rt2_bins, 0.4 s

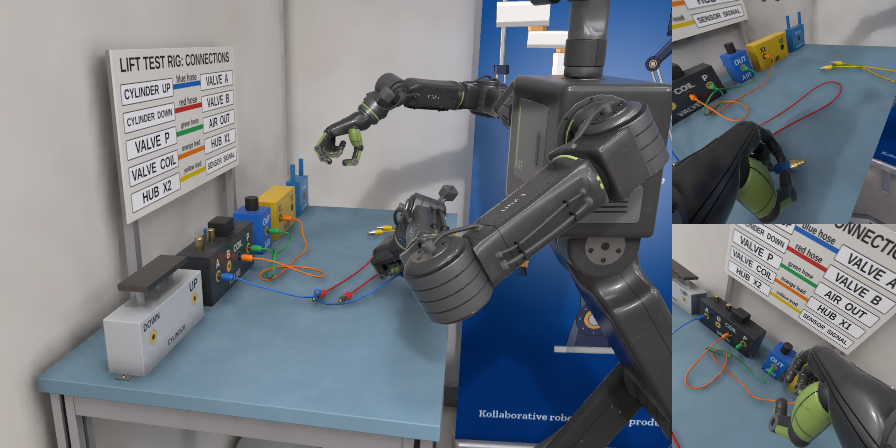R 437 -346 202, 13 21 -97, 99 0 14, 11, tips 18 29 106, 17 66 108, 6 43 74, -10 40 66, -21 39 60. L 296 -92 27, -29 -31 -91, -73 69 0, 2, tips 18 -34 106, 19 -58 108, 6 -43 68, -10 -41 60, -21 -41 54. Base. Camera 427 1065 487, 1 -96 -29, -100 -1 0

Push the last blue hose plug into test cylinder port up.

0 128 128 128 128 128 128 225 128 128 128 128 128 128 128 128 128 128 128 128 128 128 128 135 132 136 130 130 144 255 129 123 126 129 132 125 128 128 125 128 127 126 128 127 126 128 128 128
